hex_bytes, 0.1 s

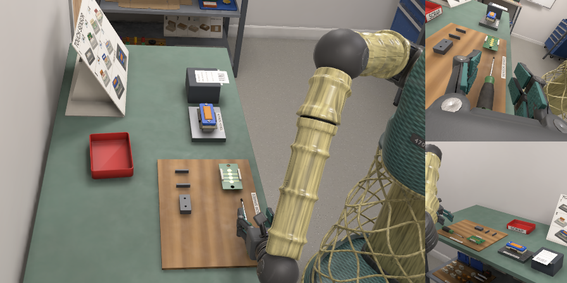R 201 968 890, -10 35 93, 99 0 11, 61. Base. Camera 1066, 6 63 77, 100 -10 0

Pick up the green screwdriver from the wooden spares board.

75E80483A800800800753800800800
